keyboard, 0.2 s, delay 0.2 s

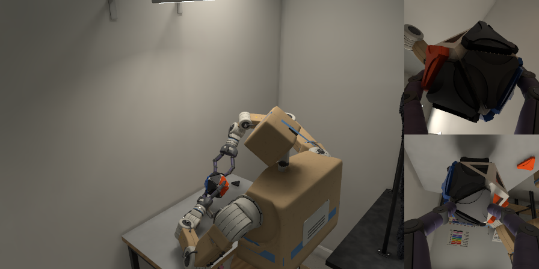R 51 804 1460, -42 72 -55, 84 8 -53, 43, tips 0 -29 146, 0 30 147. L 22 858 1410, 52 -29 81, -57 58 57, 115, tips 0 66 148, 0 -66 148. Base. Camera 1020, -2 38 93, 100 5 0

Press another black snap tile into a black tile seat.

R> d25 r18 w13 i3 q1 l1 z19 thumb 0 -10 0 index 0 9 0 L> x15
